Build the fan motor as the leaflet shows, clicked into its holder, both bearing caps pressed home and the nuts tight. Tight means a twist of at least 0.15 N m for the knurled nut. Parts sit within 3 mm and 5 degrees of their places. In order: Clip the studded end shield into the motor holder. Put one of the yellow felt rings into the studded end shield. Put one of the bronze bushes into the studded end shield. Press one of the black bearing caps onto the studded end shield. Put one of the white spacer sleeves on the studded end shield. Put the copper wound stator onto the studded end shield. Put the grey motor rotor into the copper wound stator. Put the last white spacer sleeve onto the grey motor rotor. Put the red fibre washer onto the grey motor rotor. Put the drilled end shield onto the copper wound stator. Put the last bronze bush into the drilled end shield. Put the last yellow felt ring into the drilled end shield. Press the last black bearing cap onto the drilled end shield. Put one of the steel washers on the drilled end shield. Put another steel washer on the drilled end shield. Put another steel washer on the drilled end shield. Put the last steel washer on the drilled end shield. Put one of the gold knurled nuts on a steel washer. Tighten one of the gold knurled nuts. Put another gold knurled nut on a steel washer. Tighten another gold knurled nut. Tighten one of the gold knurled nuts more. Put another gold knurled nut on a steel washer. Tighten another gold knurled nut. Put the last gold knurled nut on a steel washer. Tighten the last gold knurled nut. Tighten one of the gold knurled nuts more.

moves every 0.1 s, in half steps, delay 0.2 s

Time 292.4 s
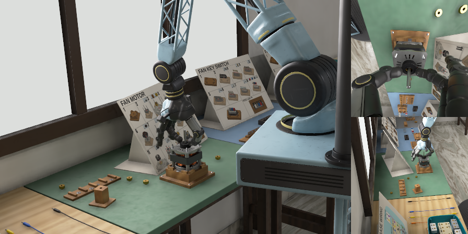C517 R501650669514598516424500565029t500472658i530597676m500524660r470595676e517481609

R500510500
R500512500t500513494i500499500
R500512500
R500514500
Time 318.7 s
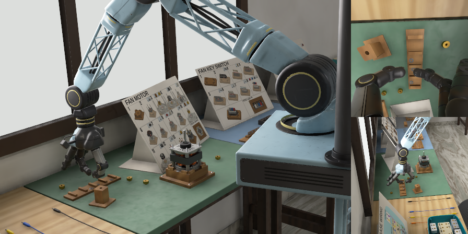C517 R420670650501600499430501571017t500478657i530623659m500519660r470625656e484515610

hold
hold
R500502500t500503500i500502498m500498500
R500506500t500502500i500501499m500497499r500498502
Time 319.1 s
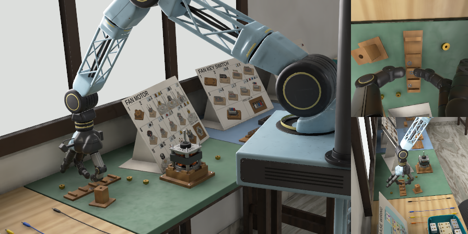C517 R419671650500600500430500571017t500478657i530623659m500519660r470625656e484515610

R498512501t500501500i500502498m500499500r500500501
R498516501m500499500
R498518501t500502499i500500499m500497498r500497502
R498518501t500499500i500503497m500500501r500500499
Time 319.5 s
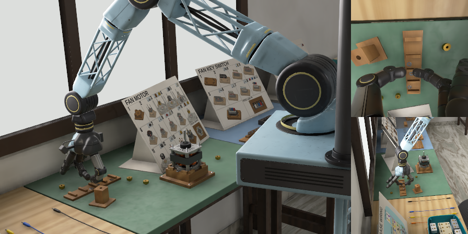C517 R419674650501600500430501571014t500480657i530622660m500517660r470625657e483517611

R498518501t500501499i500503498m500498499r500501499
R500518500t500500501i500506495m500501501r500505496
R500514500t500501501i500504496r500503497
R500510500r500504496
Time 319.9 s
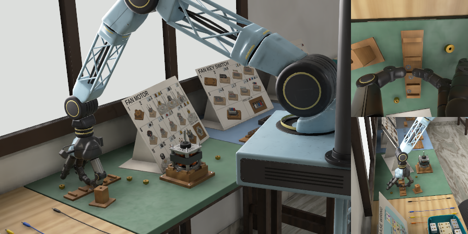C517 R419678650501600500430501571012t500481657i530623659m500516659r470621660e482520612

hold
hold
hold
R502500499
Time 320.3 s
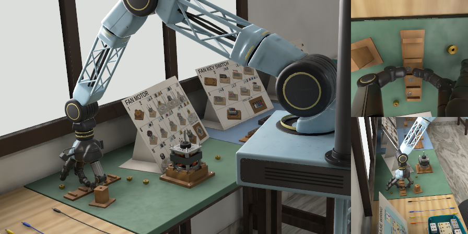C517 R419679650500600500430500571012t500481658i530624657m500516660r470625657e481520612

R502502499
R502504499
R502506499
hold
R500504500
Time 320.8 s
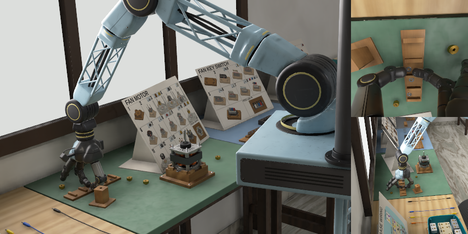C517 R419680650500600500430500571012t500481658i530624657m500516660r470625657e481521612

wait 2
Rt500501500m500499501
Rt500505500m500496500
hold
Rm500496500
Rt500499500m500499500
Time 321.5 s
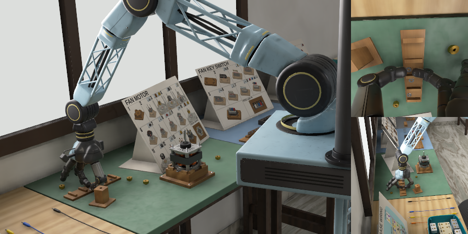C517 R419680650500600500430500571007t500484657i530624657m500514659r470625657e481521612

Rt500501499i500497503m500496498r500496503
Ri500493506r500493506
R502500499t500502499i500493506m500496498r500492506
R502496499i500492506r500492506
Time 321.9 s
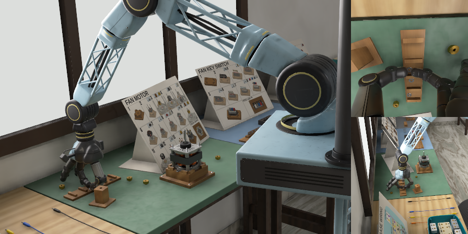C517 R419680650500600500430500571007t500484657i530622659m500514659r470621659e481521612

R500490500i500492506r500492506
R500484500i500492506r500492505
R500482500t500503499i500492505r500492505
R500482500i500493505r500492505
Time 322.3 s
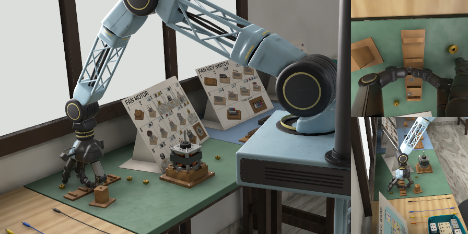C517 R419678650500600500430500571007t500484658i530612667m500514659r470611667e482520612

R500482500i500494503
R500482500i500495502m500495498r500495503
R500482500i500498501r500496503
R500486500i500497502
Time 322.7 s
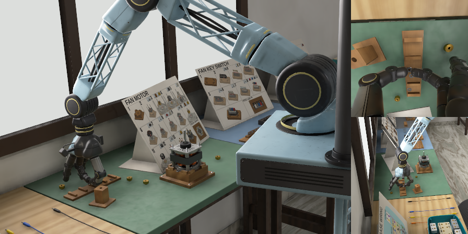C517 R419674650500600500430500571006t500484658i530603672m500514659r470603672e483517611

R500492500
hold
hold
R509486500
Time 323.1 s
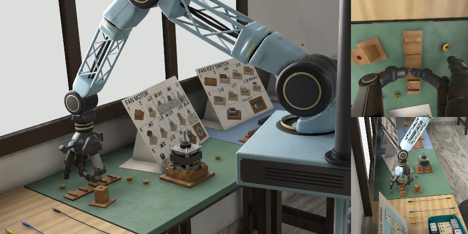C517 R419672650500600500430500571006t500484658i530601674m500513660r470601674e484516610

R520470500
R536452501
R550446499500504500500
R561448499500508500500
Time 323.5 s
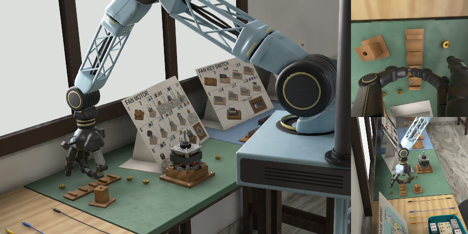C517 R423667650500600500430500571006t500484658i530600674m500513660r470601674e487510610

R566452501500512500500
R566456501499512498500
R568460500499512498500
R567460498499514498500
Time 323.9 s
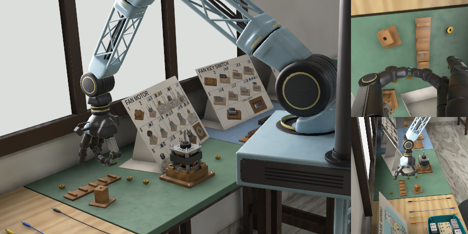C517 R437656650500600500435499576006t500484658i530600674m500513660r470601674e497497607

R568458500499514498500
R569458502499512498500
R572460503499512498500
R571460501499512498500
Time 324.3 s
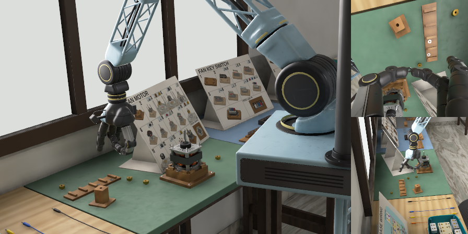C517 R452647650500600501443499582006t500484658i530600674m500513660r470601674e507486605

R570460499499512498500
R568460500499512498500
R568460500499512498500
R570464503499514498500
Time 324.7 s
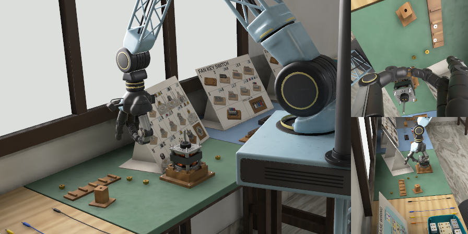C517 R467638650500600500451500587006t500484658i530600674m500513660r470601674e518477601

R570468510499514498500
R573478522499516498500
R575486530497520499500
R571494536498520501500
